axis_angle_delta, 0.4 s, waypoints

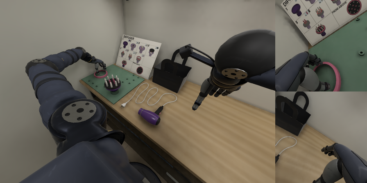R 434 75 236, 0 0 -100, 100 0 0, 96, tips 15 -12 123, 21 106 124, 4 106 125, -13 107 122, -28 104 102. L 325 809 51, 0 0 -100, -95 -31 0, 60, tips 15 -14 127, 21 -86 127, 4 -92 125, -12 -101 122, -28 -94 107. Base. Head 49 44. Camera 102 61 494, 47 54 -70, 76 -65 0

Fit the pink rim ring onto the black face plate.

right position: 0.1 0.1 -0.1; rotation: -0.65 0.76 -0.02 0.1
left position: 0.2 0.5 -0.3; rotation: -0.38 -0.14 -0.91 0.5; gripper: 6.5; thumb: 0.0 0.7 -0.2; index: 0.1 0.0 -0.1; middle: 0.0 0.8 0.0; ring: 0.0 0.8 0.0; little: 0.0 1.0 0.2
base: 0.0 0.0 0.0
